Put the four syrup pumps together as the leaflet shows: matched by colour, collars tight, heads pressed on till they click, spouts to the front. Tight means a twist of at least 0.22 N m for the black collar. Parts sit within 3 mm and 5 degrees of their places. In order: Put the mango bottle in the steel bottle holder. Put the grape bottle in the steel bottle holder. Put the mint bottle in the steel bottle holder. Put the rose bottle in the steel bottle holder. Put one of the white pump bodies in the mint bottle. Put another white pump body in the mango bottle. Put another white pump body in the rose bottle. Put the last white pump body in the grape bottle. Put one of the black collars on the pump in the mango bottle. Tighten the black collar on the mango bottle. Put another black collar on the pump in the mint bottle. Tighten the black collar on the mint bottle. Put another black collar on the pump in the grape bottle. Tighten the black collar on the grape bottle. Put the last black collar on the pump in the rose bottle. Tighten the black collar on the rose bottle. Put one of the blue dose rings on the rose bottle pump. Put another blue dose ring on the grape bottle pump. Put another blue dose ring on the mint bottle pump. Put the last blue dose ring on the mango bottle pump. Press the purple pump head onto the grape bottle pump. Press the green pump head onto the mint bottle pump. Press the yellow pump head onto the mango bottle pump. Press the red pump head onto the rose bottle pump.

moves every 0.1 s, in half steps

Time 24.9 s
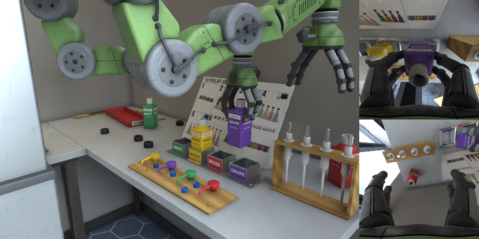C515 R589530436500600500449500586126t518426647i518574647m482574647r482426647e525496403 L546558464499600501563501423050t518532646i518466646m482467646r482533646e471513459

L510528432499500498500
L503524461
L498518487
L496512499
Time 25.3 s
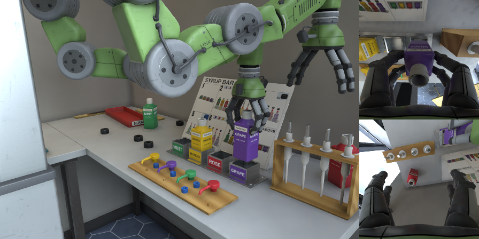C515 R589530436500600500449500586126t518426647i518574647m482574647r482426647e525496404 L548564454499600501563501423050t518532646i518466646m482467646r482533646e472516455

L498506501
hold
hold
hold
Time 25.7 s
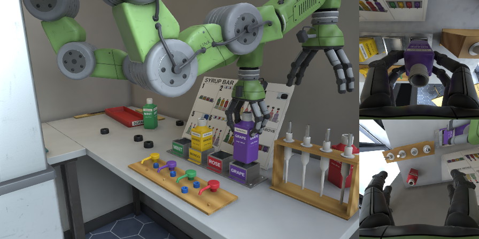C515 R589530436500600500449500586126t518426647i518574647m482574647r482426647e525496403 L548565454500600500564500423050t518532646i518466646m482467646r482533646e472517455

hold
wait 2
L495498503
hold
L495498503
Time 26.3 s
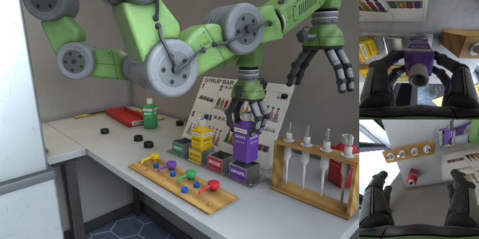C515 R589530436500600500449500586126t518426647i518574647m482574647r482426647e525496403 L548565455500600500563500423050t518532646i518466646m482467646r482533646e472517455

hold
hold
hold
L498512499
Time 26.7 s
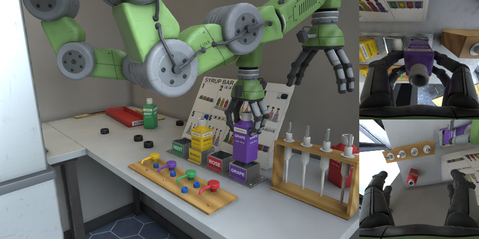C515 R589530436500600500449500586126t518426647i518574647m482574647r482426647e525496403 L548565455500600500563500423050t518532646i518466646m482467646r482533646e472517455

L499526498
L497536497
L496542499
L496546499
